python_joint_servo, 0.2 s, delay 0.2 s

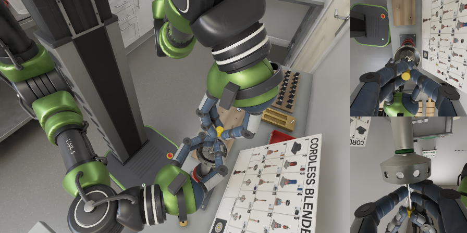R joints 15 -8 101 -91 63 3, 475 -83 1117, 2 100 0, -100 2 0, 0, tips 0 -8 144, 12 9 145, -12 9 146. L joints -42 21 114 -27 -102 -150, 479 -76 1167, 0 0 -100, 100 2 0, 2, tips 0 9 147, 12 -9 148, -12 -10 147. Torso joints 772. Base. Camera 521 -265 1434, -38 47 -79, 78 63 0
right.servo_j([0.255, -0.141, 1.765, -1.595, 1.108, 0.052])
right.gripper.move(0.000)
right.move_thumb(0.000, -0.008, 0.144)
right.move_index(0.012, 0.009, 0.145)
right.move_middle(-0.012, 0.009, 0.146)
left.servo_j([-0.740, 0.366, 1.982, -0.469, -1.774, -2.616])
left.gripper.move(0.002)
left.move_thumb(0.000, 0.009, 0.147)
left.move_index(0.012, -0.009, 0.148)
left.move_middle(-0.012, -0.010, 0.147)
torso.move(0.772)
base.move(0.000, 0.000, 0.000)

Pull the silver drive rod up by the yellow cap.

right.servo_j([0.256, -0.140, 1.765, -1.596, 1.108, 0.054])
right.move_thumb(0.000, 0.009, 0.135)
right.move_index(0.012, -0.004, 0.139)
right.move_middle(-0.012, -0.006, 0.139)
left.gripper.move(0.009)
left.move_thumb(0.000, 0.014, 0.144)
left.move_index(0.012, -0.013, 0.146)
left.move_middle(-0.012, -0.009, 0.145)
